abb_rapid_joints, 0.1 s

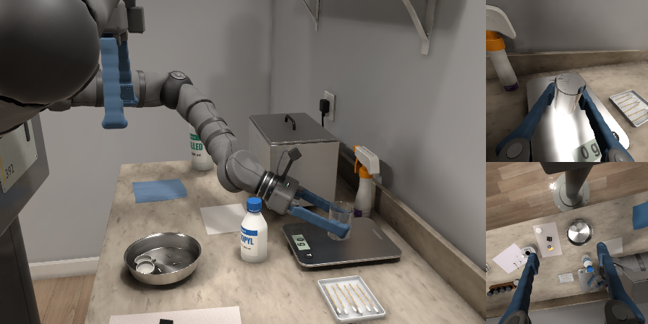R joints 119 36 -72 118 -102 136 -139, 319 -118 346, 0 0 -100, 0 100 0, 124. L joints 85 24 -111 91 16 -49 -67, 738 3 52, 85 -36 -38, -39 -92 0, 46. Camera 433 -803 511, 10 93 -36, 99 -11 0
T_ROB_R: MoveAbsJ [119.3,35.7,-71.6,118.1,-101.8,136.4,-138.6], vmax, fine, tool0;
T_ROB_R: g_MoveTo 124.0;
T_ROB_L: MoveAbsJ [85.4,24.3,-111.0,90.9,16.2,-49.0,-67.5], vmax, fine, tool0;
T_ROB_L: g_MoveTo 45.9;

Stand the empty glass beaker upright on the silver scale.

T_ROB_L: MoveAbsJ [85.2,24.2,-110.9,90.8,15.9,-48.9,-67.4], vmax, fine, tool0;
T_ROB_L: g_MoveTo 36.4;
